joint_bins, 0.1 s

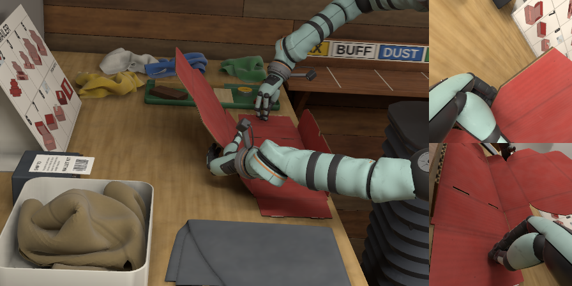R joints 40 74 -62 104 96 -26 -20, 451 -257 13, 8 9 -99, 60 79 12, 0, tips 11 41 102, 17 37 103, 4 39 103. L joints 37 39 -40 78 113 -32 77, 578 103 76, 13 -99 6, -71 -5 70, 48, tips 5 16 100, 18 -45 105, 3 -44 105. Torso joints 261. Base. Camera 615 1386 645, -2 -92 -40, -100 -1 7

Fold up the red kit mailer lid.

128 128 128 128 128 128 128 0 128 128 128 128 128 128 128 128 128 123 126 135 132 128 128 112 149 128 128 128 128 128 128 128 128 128 128 128 128 128
